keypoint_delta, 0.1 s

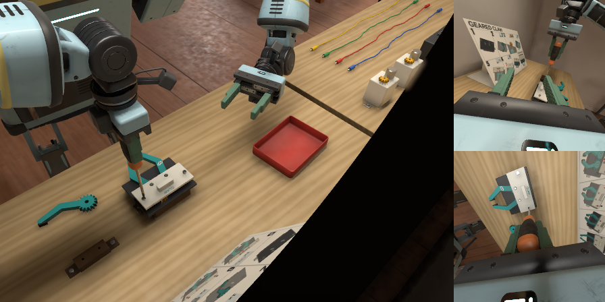R -167 476 437, 0 100 0, 62 0 -79, 29. L 38 491 580, -48 0 -88, -88 1 48, 60. Base. Camera 688, 1 74 68, 100 -2 0

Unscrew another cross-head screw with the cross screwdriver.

R499500500527499480475499518 L500500500
